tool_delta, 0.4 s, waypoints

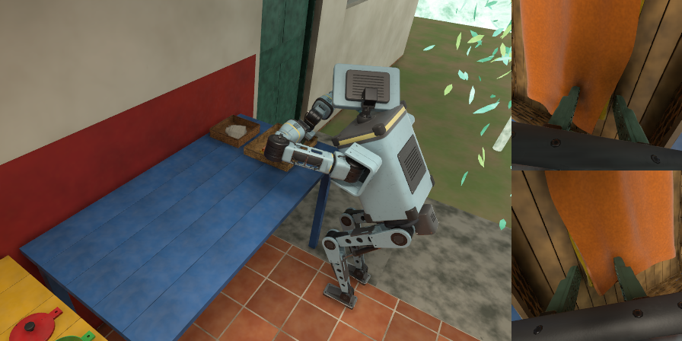R 281 1058 1756, -34 91 23, -75 -41 51, 46. L 194 1057 1626, -34 91 23, 75 41 -51, 46. Base. Camera 1090, 3 59 81, 100 -5 0

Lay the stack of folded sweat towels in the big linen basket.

R500501499500500500500 L500498500500500500500 B500500500
